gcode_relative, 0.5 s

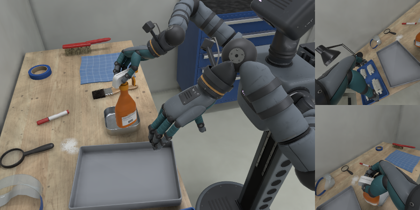R 538 -130 279, 60 36 -72, 51 -86 0, 19, tips 14 27 124, 21 61 126, 4 61 126, -13 59 122, -28 57 109. L 441 195 320, 0 0 -100, -100 0 0, 96, tips 15 12 123, 21 -106 124, 4 -106 125, -13 -107 122, -28 -104 102. Camera 579 579 754, -17 -74 -65, -97 24 -1

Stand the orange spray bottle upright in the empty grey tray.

T1 G91 G1 X-25.6 Y96.8 Z-2.5 A-0.3 B-0.1 C34.7 S3.7
T1 M100 (thumb) 1.1 0.8 0.0
T1 M100 (index) -0.4 -1.1 -0.8
